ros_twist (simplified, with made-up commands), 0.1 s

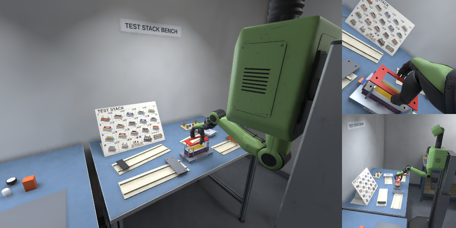R 457 -176 109, 11 -1 -99, 99 -5 11, 53, tips 14 13 124, 23 81 126, 6 81 126, -10 43 56. Base. Camera -129 444 559, 77 -56 -32, -59 -81 1

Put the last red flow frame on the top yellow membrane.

twist: {linear: {x: -0.016, y: -0.002, z: -0.005}, angular: {x: 0.00, y: 0.00, z: 0.00}}
gripper: {position: 0.038}
thumb: {thumb_x: 0.000, thumb_y: 0.000, thumb_z: 0.000}
index: {index_x: 0.000, index_y: 0.000, index_z: 0.000}
middle: {middle_x: 0.000, middle_y: 0.000, middle_z: 0.000}
ring: {ring_x: 0.000, ring_y: 0.000, ring_z: 0.000}
cmd_vel: {linear: {x: 0.000, y: 0.000}, angular: {z: 0.00}}
